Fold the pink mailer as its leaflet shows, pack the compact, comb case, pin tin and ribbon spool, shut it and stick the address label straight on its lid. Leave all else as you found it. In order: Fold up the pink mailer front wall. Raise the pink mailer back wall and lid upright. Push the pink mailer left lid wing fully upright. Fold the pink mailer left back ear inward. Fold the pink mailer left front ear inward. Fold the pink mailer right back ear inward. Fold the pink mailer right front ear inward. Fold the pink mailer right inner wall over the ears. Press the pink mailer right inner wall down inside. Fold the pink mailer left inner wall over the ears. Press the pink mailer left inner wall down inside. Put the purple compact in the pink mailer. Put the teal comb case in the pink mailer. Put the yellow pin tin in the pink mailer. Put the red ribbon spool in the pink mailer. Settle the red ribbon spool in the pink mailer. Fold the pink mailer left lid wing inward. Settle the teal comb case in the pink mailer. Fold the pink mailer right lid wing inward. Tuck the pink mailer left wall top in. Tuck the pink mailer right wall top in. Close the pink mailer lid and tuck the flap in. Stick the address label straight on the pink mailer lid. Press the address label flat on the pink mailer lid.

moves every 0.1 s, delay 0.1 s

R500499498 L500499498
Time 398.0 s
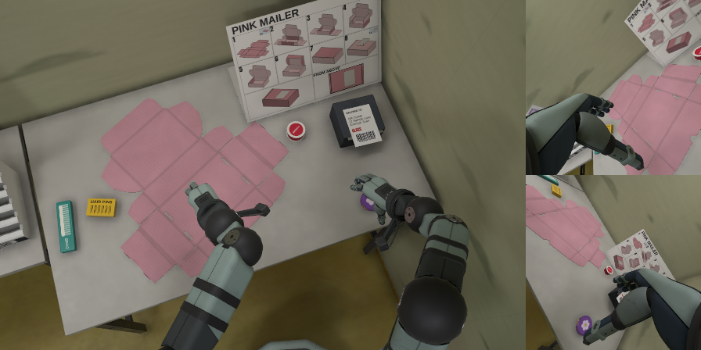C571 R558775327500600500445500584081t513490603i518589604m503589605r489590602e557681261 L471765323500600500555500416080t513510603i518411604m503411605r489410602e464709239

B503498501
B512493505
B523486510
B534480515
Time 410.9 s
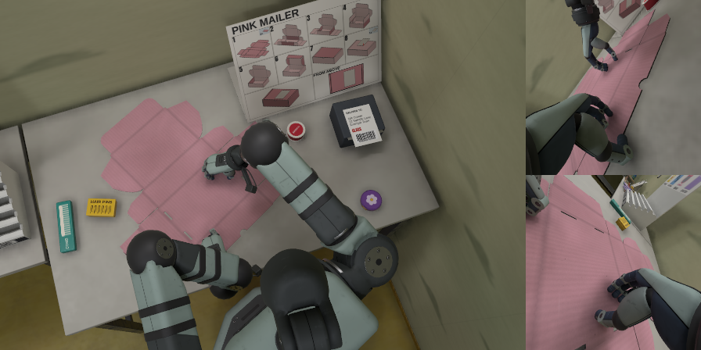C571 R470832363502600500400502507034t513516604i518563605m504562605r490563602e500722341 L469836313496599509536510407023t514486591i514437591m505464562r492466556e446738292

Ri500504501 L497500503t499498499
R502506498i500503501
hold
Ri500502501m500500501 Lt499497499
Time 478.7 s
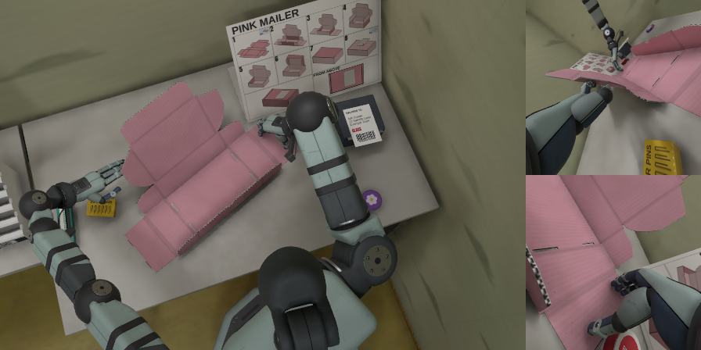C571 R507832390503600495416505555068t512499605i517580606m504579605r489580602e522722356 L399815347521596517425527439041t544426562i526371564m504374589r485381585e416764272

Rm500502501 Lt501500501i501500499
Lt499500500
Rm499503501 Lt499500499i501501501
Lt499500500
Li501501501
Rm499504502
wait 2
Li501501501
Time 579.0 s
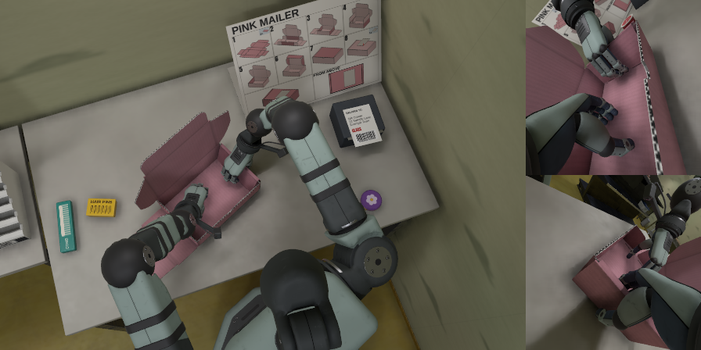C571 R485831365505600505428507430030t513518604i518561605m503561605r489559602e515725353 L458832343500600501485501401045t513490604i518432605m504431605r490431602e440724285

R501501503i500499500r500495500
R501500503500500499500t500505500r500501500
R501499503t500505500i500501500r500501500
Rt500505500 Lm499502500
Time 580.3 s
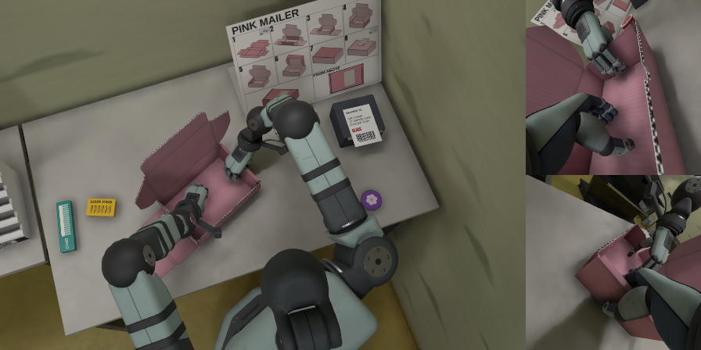C571 R486831367506600505429508431010t513533603i517555604m504556604r490556601e515725353 L458832343500600500485500401045t512490605i518432605m503432605r490431602e440723285

Rt503522489r500497499 Lt501495500
Rm500496499r500497499
Rt503522489 Lt501494500
Rm500496499
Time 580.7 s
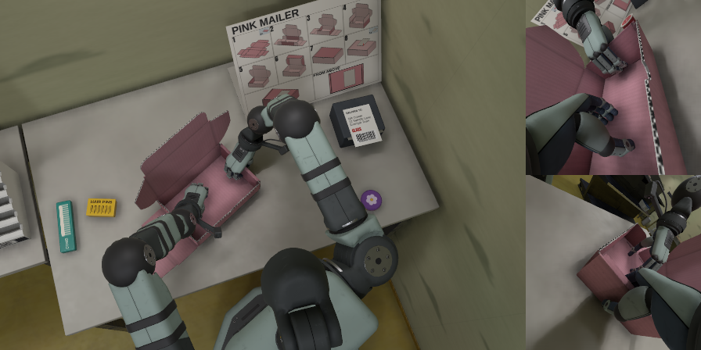C571 R486831367506600505428508431006t513535603i517553604m504554603r490554601e515725353 L458832343500600501485500401045t513491605i518432605m503432605r490431602e440723285

Rt503522489i500489497
Rt503522489i500490497m500496499r500499500
Lm500501500
Lt501493499
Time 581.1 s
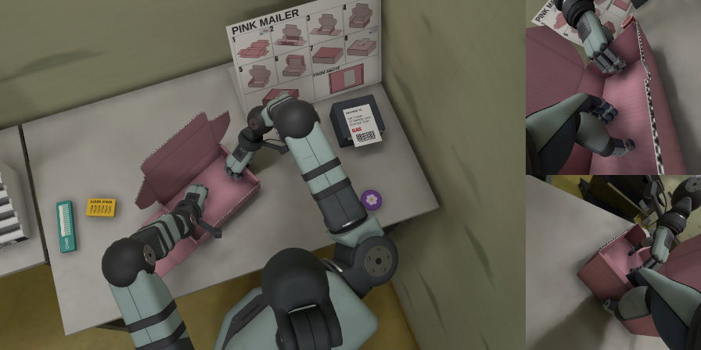C571 R486831367506600505428508431004t513535603i518552604m504553604r490553601e515725353 L458832343500600500485500401045t513490604i518432605m503432605r490431602e440724285

Rr500498500
R497498498 Lt501493500
hold
R498498498r500497499
Li500500501
R498498499m500496498
hold
R499498500t502521489
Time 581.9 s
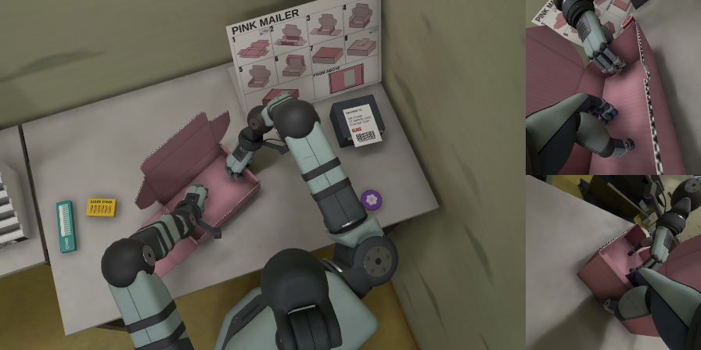C571 R486831367506600505429508430004t513536603i518552604m504553604r489553601e515725353 L458832342500600501485501401045t513490604i518432606m503431605r490431602e440724285

hold
Rt502522489i500488496m500494498
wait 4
Rt502521490i499489496
R498498498t501510496i499495498m500497499r500498499 Lt501493501i500500499
R497498497t500500499i500500501m500501500r500501500
R496497496t500500499i500501500
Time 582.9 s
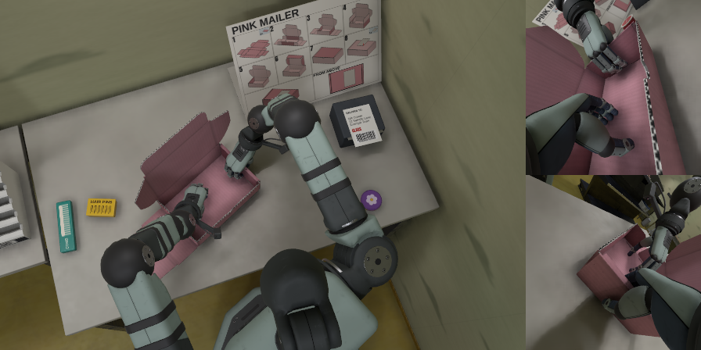C571 R486831367506600505429508430005t513535604i518552604m504553604r489553601e515725353 L458832342500600501485501401045t513489605i518432605m503432605r490431602e440723285

R496497496500500501500t500501499 L500512496
R497498497t500502499i500502499m500502500r500502500 Li500500501
Rt500502499m500502500r500502500 Lt501494500
Rt500499499i500506500m500506500r500506500
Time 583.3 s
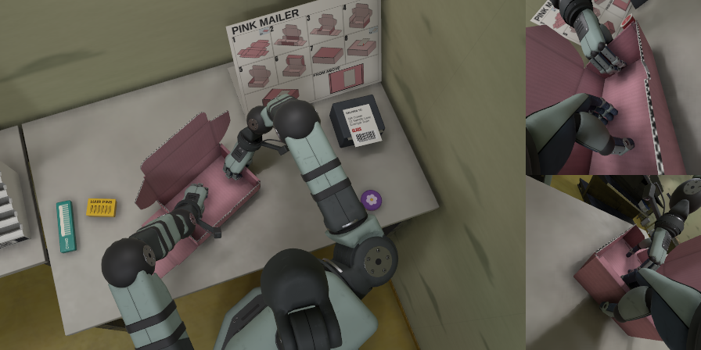C571 R485830366505600505428507430012t513530604i518554604m504555604r489555601e515724353 L458832342500600500485500401045t513489605i518432605m503432605r490431602e440723285

Rt500489500i500510501m500509501r500509501
Rt499486500i500509501m500509501r500508501 Lt501494499
Rt499488500m500505501r500504500
Rt500495500i499501500m500501500 Li500501499
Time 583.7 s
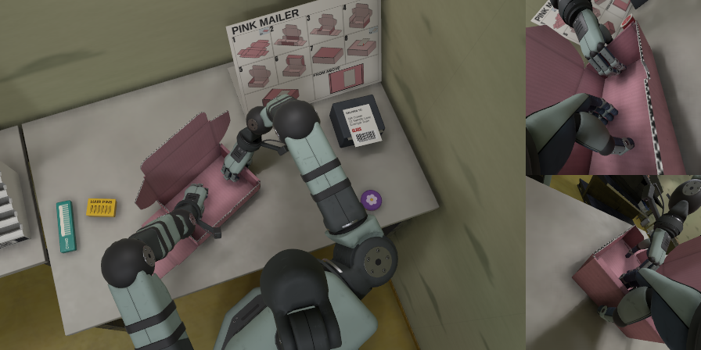C571 R485830366505600505429507430033t513518604i518564605m504564605r489564602e515724353 L458832342500600500485500401044t513489605i518432606m503432605r490431602e440724285

Ri499499500m500499500r500499500
Ri500498500m500498500
R501501500
Lt501495500
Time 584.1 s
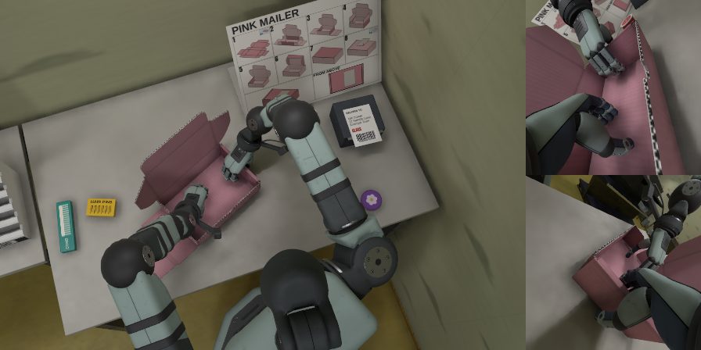C571 R485830366505600505429507430035t513516604i518563605m504563605r489563602e515724353 L458832342500600500485500401044t513489604i518433605m503432605r490431602e440724285

Li500499501
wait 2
R499489500500501500500t500496500i500504500m500504500r500504500 L500502496500499500500m500501501e493503499
R500479500499502501500t500494500i500506500m500506500r500506500 L499492497t501495501e489496494
R500474499499503502500 L498483498500498500500t500499501
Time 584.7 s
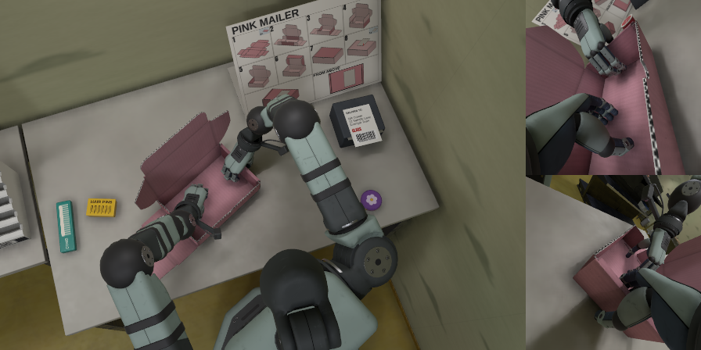C571 R485827366505600505428507431038t513514604i518564605m504565605r489565602e516721352 L458832342500600500486500401041t514486604i518431606m503432606r490431602e438723284

R502474497499504502500 L499475498500498500500t499504501m500499500
R501475497499506502500 L500474497501498500500t499504500
R498477496498508502500 L498477497502498500500m500499499
R496479496498510501500 L496479497502497500500
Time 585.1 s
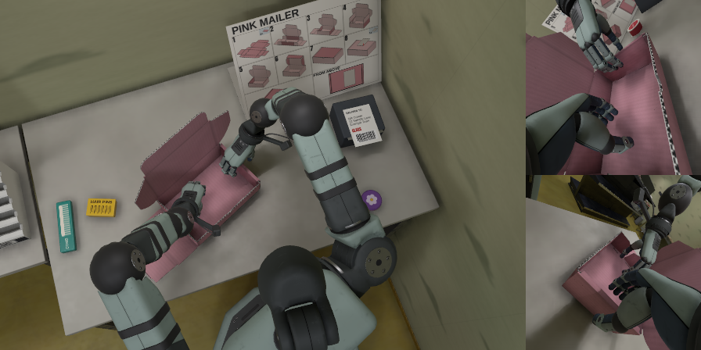C571 R485817366502600503423503437046t513510604i518568605m504569605r489569602e521713350 L457823341500600501489501401044t513488605i518431606m503432606r490431602e438715280

R495481496499511501500 L496479497503497500500
R493489493500513501500 L496479495503497500500
R491496490500515500500 L495480493504497500500
R489499488500515500500 L491484490505496499500
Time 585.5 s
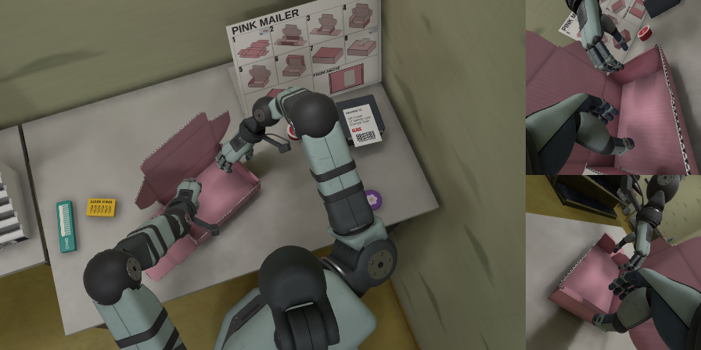C571 R482810364501600501413501451046t513510604i518568605m504569605r489569602e522707346 L455814340500600505493505400044t513489605i518431606m503432605r490431602e438708275

R488500489500515500500 L486489487507495499500
R487504489500515500500 L483492485507495500500
R486508488500515500500 L482493484507495500500e481499484
R487512488500514500500 L482494484507496500500
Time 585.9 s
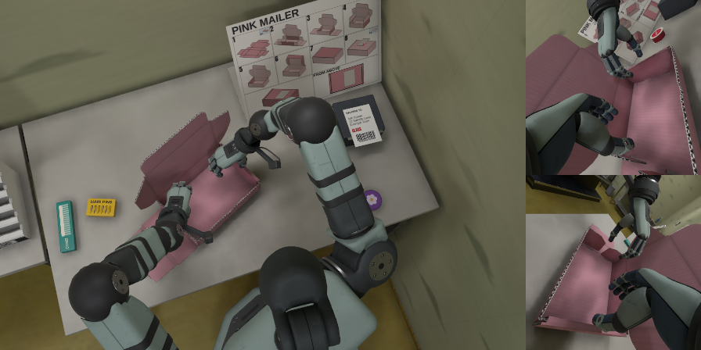C571 R477812360501600500404501472046t513510604i518568605m504569605r489569602e519705343 L449809336500599514500514401044t513489605i518431606m503432605r490431602e431705268

R487515488500512500500 L482495483507496500500
R489517489500510500500 L482496483507495501500
R491518492501507500500 L483498483506495501500
R495520495501504500500 L483499484506496500500
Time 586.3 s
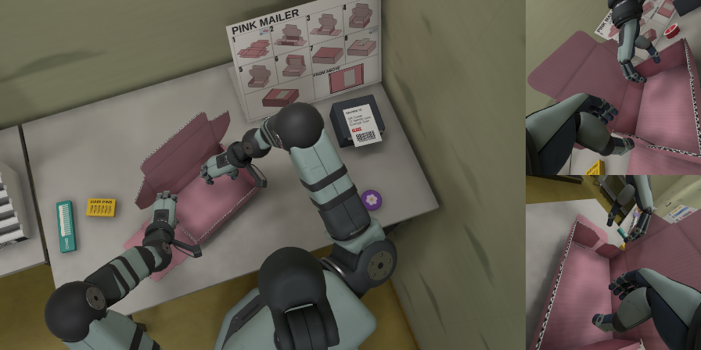C571 R472818355501600500401501489046t513510604i518568605m504569605r489569602e513708342 L441807329498597524507525403044t513489605i518431606m503432605r490431602e424706261

R498522497 L483500485506496500500
R498523498500500501500 L482501488507495501500
R499522498 L482500492508494501500
R500514498 L489501495506496501500
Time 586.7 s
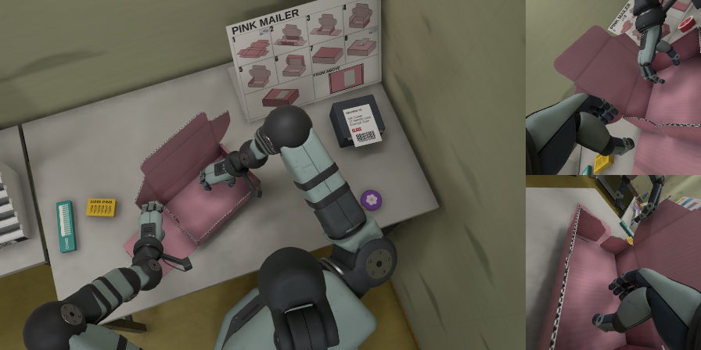C571 R470828354501600500400501491046t513510604i518568605m504569605r489569602e510717346 L433807324495594534513534407044t513489605i518431606m503432605r490431602e415711254

L497500498
hold
hold
hold
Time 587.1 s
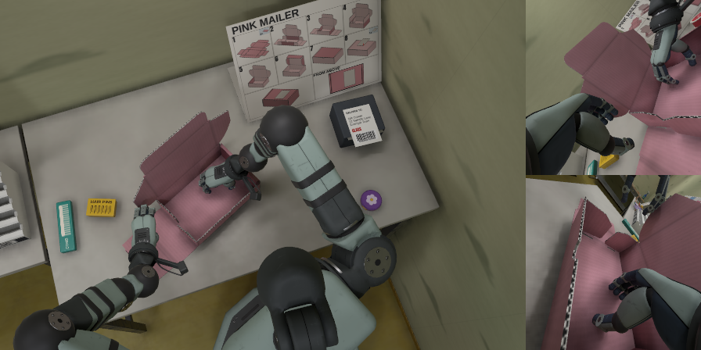C571 R470830354501600500400501491046t513510604i518568605m504569605r489569602e510718346 L431807324494593537515537408044t513489605i518431606m503432605r490431602e413713253

hold
R500499499 L500499499
L500499498
R501498499
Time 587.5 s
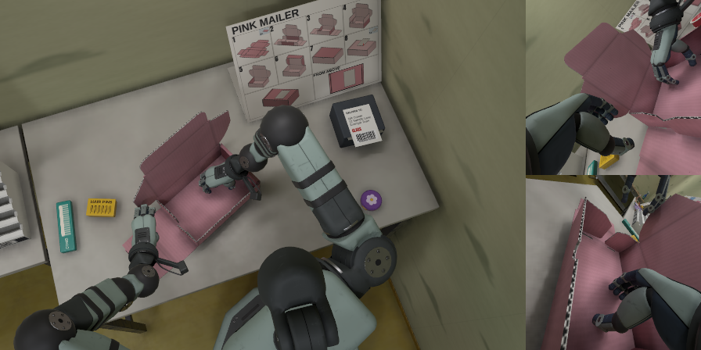C571 R470830354501600500400501491046t513510604i518568605m504569605r489569602e510718346 L431807324494593537515537408044t513489605i518431606m503432605r490431602e413712253

hold
hold
hold
R501503499
R501508499
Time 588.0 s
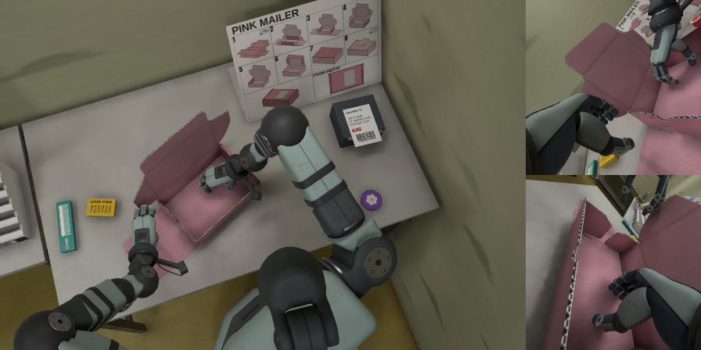C571 R470830354501600500400501491046t513510604i518568605m504569605r489569602e510718346 L431807323494593537515537408044t513489605i518431606m503432605r490431602e413712253

R500511499
R500512499
R502512500
Rt500501501i499503501
